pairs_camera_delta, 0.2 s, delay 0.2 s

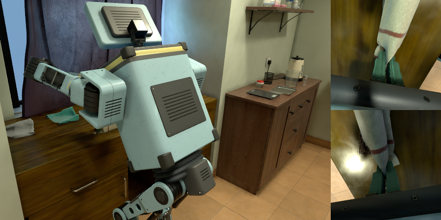R -203 47 1556, -17 86 47, -71 -44 55, 4. L -365 102 1399, -18 86 47, 71 45 -55, 5. Base. Camera 1399, 4 -93 -36

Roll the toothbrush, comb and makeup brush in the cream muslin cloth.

R: position x=+46 y=-11 z=+38 rotation rx=-1.3 ry=+0.6 rz=-1.8 grip=+1 | L: position x=+47 y=-11 z=+36 rotation rx=-1.8 ry=+0.7 rz=-1.9 | base forward=+0 left=+0 turn_left=+0.0
